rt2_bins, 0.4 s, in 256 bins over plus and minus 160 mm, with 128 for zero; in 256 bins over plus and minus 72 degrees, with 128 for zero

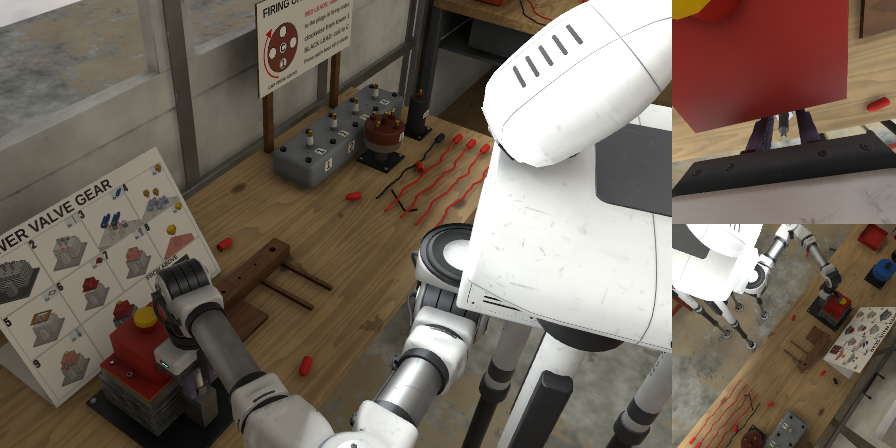R 605 152 105, 0 0 -100, -31 -95 0, 30. Base. Camera 256 667 957, 20 -74 -64, -95 -30 5

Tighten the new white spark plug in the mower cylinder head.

0 128 128 128 128 128 216 184 128 128 128
